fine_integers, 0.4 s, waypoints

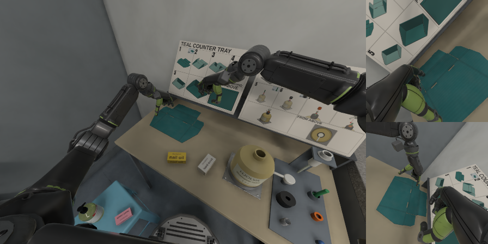R 557 -31 1035, 6 7 -100, 65 76 10, 28, tips 16 17 109, 16 76 108, 6 44 74, -10 40 66, -21 39 59. L 619 186 905, 0 0 -100, -79 61 0, 72, tips 15 12 123, 15 -105 124, 6 -43 74, -10 -40 67, -21 -39 60. Base. Head 8 45. Camera 105 12 1341, 70 10 -71, 14 -99 0
55749,-3118,103545,10778,29150,1416,2813,1570,1675,10867,1605,7607,10802,608,4368,7390,-981,4031,6598,-2135,3901,5911,61877,18584,90466,13854,-28184,-62,7164,1509,1229,12299,1495,-10542,12365,611,-4328,7448,-950,-4042,6653,-2144,-3876,5971,0,0,0,1383,7863

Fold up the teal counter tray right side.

57431,-724,102370,9354,29557,1833,2978,1592,1643,10631,1583,7773,10717,569,4308,7472,-983,4077,6556,-2127,3901,6022,61985,19518,86379,12284,-28948,46,7204,1503,1196,12310,1484,-10566,12416,615,-4372,7494,-952,-4046,6648,-2102,-3872,6009,-15,5,-1,1356,7855
